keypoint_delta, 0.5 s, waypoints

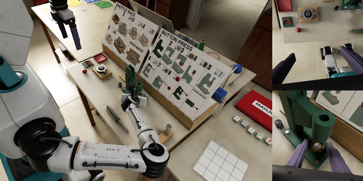R 16 791 655, 18 64 75, 97 0 -23, 52. L -325 490 761, 0 100 0, 67 0 -74, 128. Base. Camera 833, 0 75 66, 100 0 0

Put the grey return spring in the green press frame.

R476475440512501499502499497 L500500500 B500500500
